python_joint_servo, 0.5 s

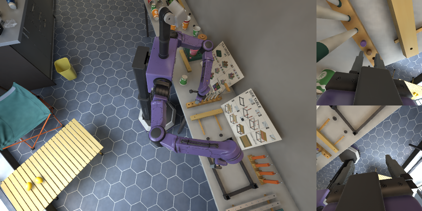R joints 169 81 33 82 -23 -148 58, 412 -573 432, 0 0 -100, 0 -100 0, 94. L joints 82 7 72 94 -76 -85 99, 384 -64 80, 0 0 -100, -28 -96 0, 34. Torso joints 834. Base. Camera 131 -691 1264, -7 40 -91, 99 17 0
right.servo_j([2.950, 1.405, 0.579, 1.440, -0.397, -2.589, 1.013])
right.gripper.move(0.094)
left.servo_j([1.427, 0.118, 1.252, 1.646, -1.318, -1.484, 1.725])
left.gripper.move(0.034)
torso.move(0.834)
base.move(0.000, 0.000, 0.000)

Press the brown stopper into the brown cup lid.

right.servo_j([2.950, 1.407, 0.579, 1.441, -0.399, -2.588, 1.012])
left.servo_j([1.368, 0.106, 1.232, 1.599, -1.381, -1.450, 1.701])
